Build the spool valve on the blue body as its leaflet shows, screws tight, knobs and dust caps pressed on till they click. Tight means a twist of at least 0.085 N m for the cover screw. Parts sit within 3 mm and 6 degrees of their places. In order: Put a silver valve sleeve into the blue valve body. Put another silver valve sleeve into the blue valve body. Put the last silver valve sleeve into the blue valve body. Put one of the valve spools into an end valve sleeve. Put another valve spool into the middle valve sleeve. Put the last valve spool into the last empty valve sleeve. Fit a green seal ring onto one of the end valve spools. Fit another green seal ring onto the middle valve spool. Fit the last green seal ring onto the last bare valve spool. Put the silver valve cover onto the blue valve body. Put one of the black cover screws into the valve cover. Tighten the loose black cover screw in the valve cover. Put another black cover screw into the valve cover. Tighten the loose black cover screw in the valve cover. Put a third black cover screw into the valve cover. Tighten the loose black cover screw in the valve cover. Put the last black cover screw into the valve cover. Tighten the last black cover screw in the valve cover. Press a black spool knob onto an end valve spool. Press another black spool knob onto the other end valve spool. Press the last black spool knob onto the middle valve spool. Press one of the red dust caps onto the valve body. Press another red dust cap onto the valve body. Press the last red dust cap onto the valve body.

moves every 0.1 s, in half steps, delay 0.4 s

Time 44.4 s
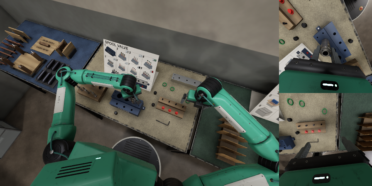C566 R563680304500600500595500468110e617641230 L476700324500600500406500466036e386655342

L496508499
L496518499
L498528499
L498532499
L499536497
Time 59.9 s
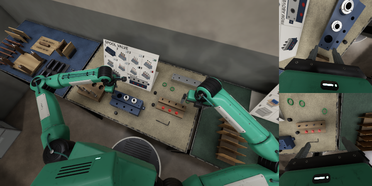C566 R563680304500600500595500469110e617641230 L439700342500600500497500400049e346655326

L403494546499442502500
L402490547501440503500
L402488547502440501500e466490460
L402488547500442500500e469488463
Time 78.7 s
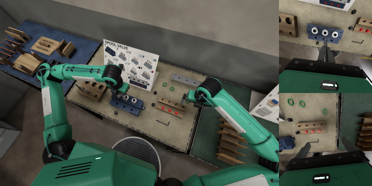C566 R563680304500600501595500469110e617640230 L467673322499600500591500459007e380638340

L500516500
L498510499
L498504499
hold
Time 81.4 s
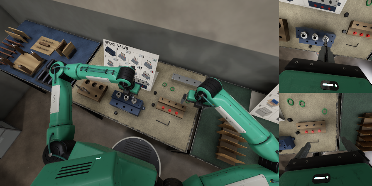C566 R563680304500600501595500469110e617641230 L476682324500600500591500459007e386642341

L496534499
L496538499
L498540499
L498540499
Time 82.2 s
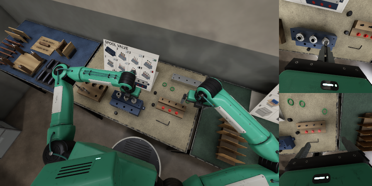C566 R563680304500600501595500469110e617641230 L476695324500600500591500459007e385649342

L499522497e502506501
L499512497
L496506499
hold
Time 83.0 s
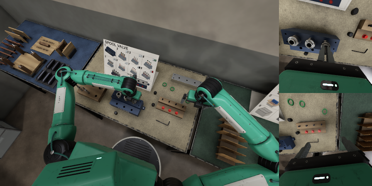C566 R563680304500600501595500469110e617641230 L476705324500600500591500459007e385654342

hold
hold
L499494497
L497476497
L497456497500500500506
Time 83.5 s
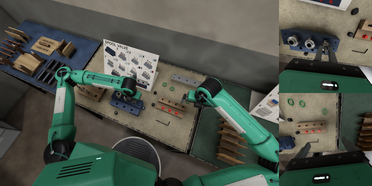C566 R563680304500600501595500469110e617641230 L476706324500600500591500459022e385655342

L492444499
L482442502
L454456509
L426472516
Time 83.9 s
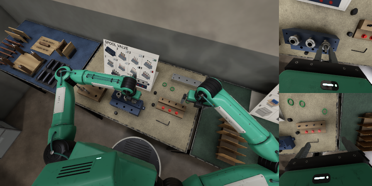C566 R563680304500600501595500469110e617641230 L476701324500600500591500459023e385652342

L404486525
L394494528e397500462
L392498527e393500455
L393498525e398500448
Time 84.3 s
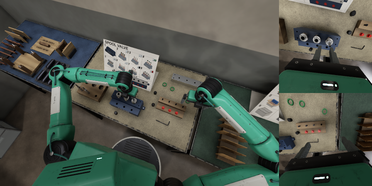C566 R563680304500600501595500469110e617641230 L467692326500600500591500459028e376648339

L393496525
L393494525
L395492526
L397492526
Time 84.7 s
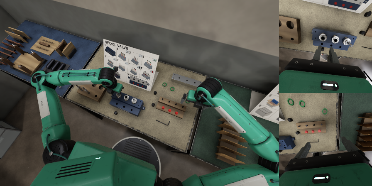C566 R563680304500600501595500469110e617640230 L445691332501600500591500459028e352649330

L397492526
L395490526
L394488528
L397488526
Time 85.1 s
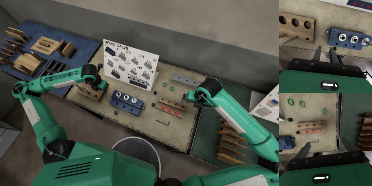C566 R563680304500600501595500469110e617641230 L422690338501600500591499459028e333650315

L402494524
L413502522
L436514517
L462526510
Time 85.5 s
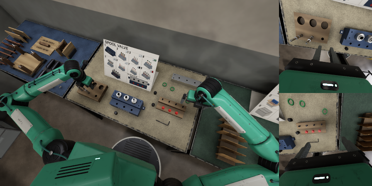C566 R563680304500600501595500469110e617641230 L400688344501600500591499459028e319650299

L484526503
L496518499
L501510496
L501506496
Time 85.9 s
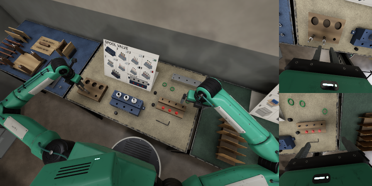C566 R562680304500600501595500469110e617641230 L386691347501600500591499459028e314651290

hold
hold
hold
hold
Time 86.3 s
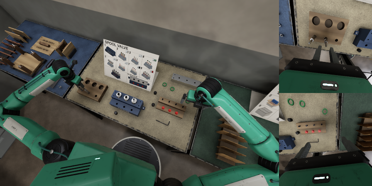C566 R563680304500600501595500469110e617641230 L385694348500600500591500459028e313651289

hold
L503498497
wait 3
L503510499
L503524499
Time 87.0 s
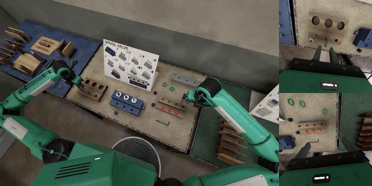C566 R562680304500600501595500469110e617641230 L385695347500600500591500459028e314651289

L503534499
L501538498
L501534498
L499526497
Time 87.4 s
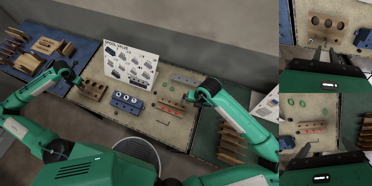C566 R563680304500600501595500469110e617641230 L386697348500600500591500459028e314652289

L499516497
L501510498
hold
L501500498
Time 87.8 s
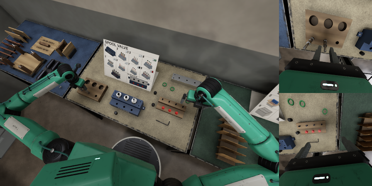C566 R562680304500600501595500469110e617641230 L386705348500600500591500459028e313653289

L501500498500500500472
hold
hold
hold
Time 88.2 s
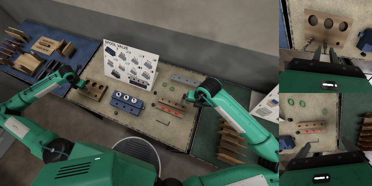C566 R563680304500600501595500469110e617641230 L386706348500600500591500459028e313653289

L501496498
L501486498
L499476496
L499464496
L501454496e502490507
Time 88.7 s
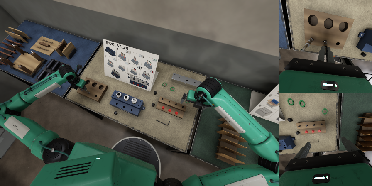C566 R562680304500600501595500469110e617641230 L386706348500600500591500459007e313653289

L503456499e503490510
L501464498e503494510
L501476498e502500507
L501486498e502500505
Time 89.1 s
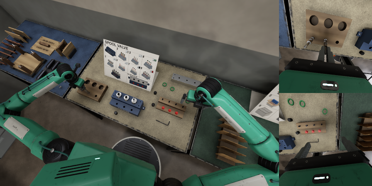C566 R562680304500600501595500469110e617640230 L386700347500600500591500459007e313652289

Le502500505
L501496498
hold
hold
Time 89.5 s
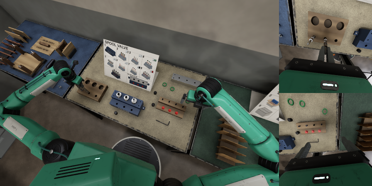C566 R563680304500600501595500469110e617640230 L386695348500600500591500459007e314651290

L517488493
L540478489
L566470483
Re499500502 L582464479e540490561
L592460476e548484568
L594458477
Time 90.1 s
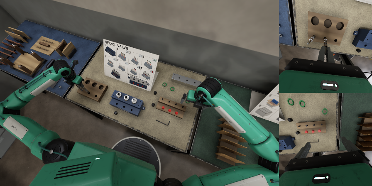C566 R562680304500600501595500469110e617640230 L388693347500600500591500459007e315651292

L596462477
L596462477
L597464473500500500500
L598464472
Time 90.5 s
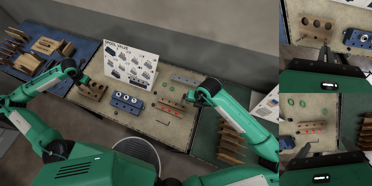C566 R563680304500600501595500469110e617640230 L406686343500600500591500459007e325648306

L599466472e589470564
L599468474
L599472474
L596476475
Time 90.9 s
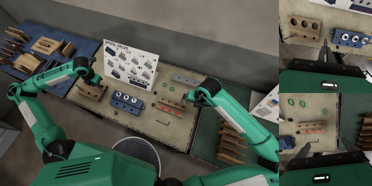C566 R563680304500600501595500469110e617640230 L427679338500600500591500459007e341645322

L589486477
L578498479
L550514486
L524526492
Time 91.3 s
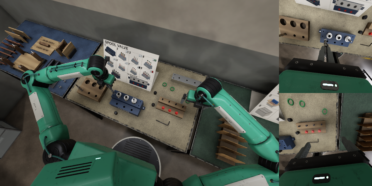C566 R563680304500600501595500469110e617640230 L448672333499600500591501459007e361639333

L508526496
L501516498
L499508497
L499504497
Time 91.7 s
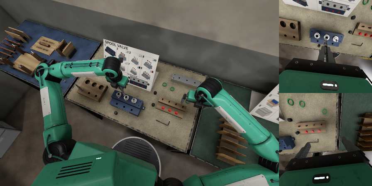C566 R563680304500600501595500469110e617640230 L462674330499600500591501459007e372639338

hold
hold
L496498499
hold
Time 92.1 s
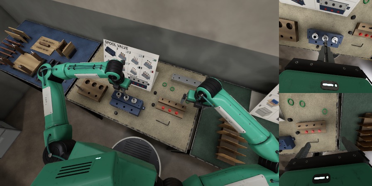C566 R563680304500600501595500469110e617640230 L463677330500600500591500459007e373641338

hold
hold
hold
L496498499
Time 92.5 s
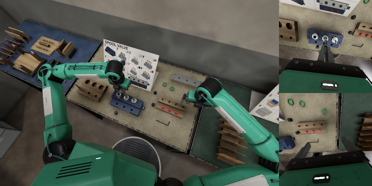C566 R563680304500600501595500469110e617640230 L463678330500600500591500459007e372641338

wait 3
L498500499
L496504499
L496508499
L496510499
L499510497
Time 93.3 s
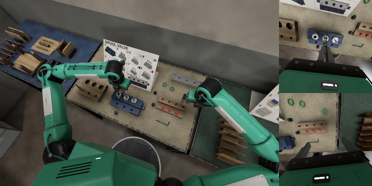C566 R563680304500600501595500469110e617640230 L463678330500600500591500459007e372641338

L499510497
L499508497
L498506499
L498502499
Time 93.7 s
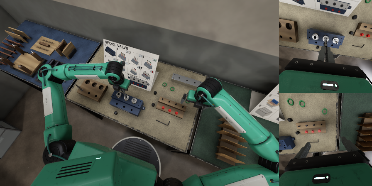C566 R563680304500600501595500469110e617640230 L462680330500600500591500459007e371642338

hold
hold
L499508497
L499518497e502506501
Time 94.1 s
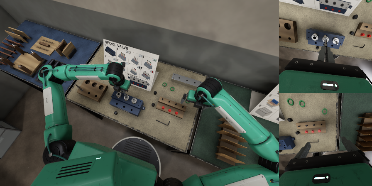C566 R563680304500600501595500469110e617640230 L463682330500600500591500459007e371643338

L498528499e500508500
L496536499
L497542497
L499540497
L499540497
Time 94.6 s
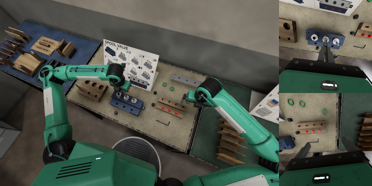C566 R563680304500600501595500469110e617640230 L463685330500600500591500459007e371644338

L497540497
L499540497
L499538497
L498532499
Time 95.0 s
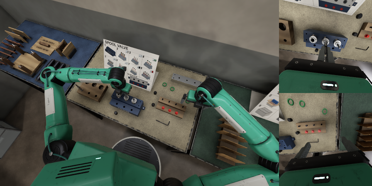C566 R563680304500600501595500469110e617640230 L463694330500600500591500459007e370649338

L498522499
L498512499
L498506499
hold
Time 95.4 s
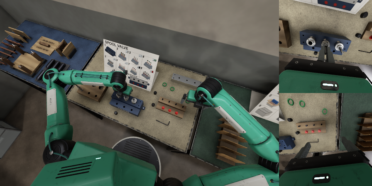C566 R563680304500600501595500469110e617640230 L463703330500600500591500459007e370654338

hold
hold
L498504499500500500515
hold
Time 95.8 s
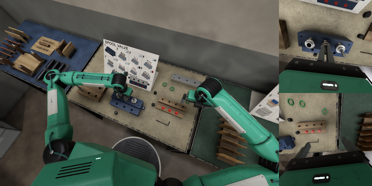C566 R563680304500600501595500469110e617640230 L463705330500600500591500459007e370655338

hold
hold
L499486497
L499466497
L494448498500500500506
